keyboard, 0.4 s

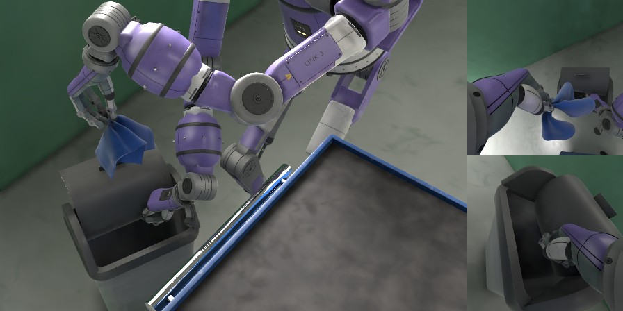R -175 1282 940, 2 99 15, -97 -2 25, 0, tips 40 82 89, 21 106 124, 5 38 67, -9 36 61. L -252 820 859, 28 94 -21, 91 -33 -26, 0, tips 20 -37 126, 22 -52 126, 4 -47 124, -12 -47 122. Camera 1686, 1 74 68, 100 -1 0

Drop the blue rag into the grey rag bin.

R> d8 r11 s14 index 2 3 0
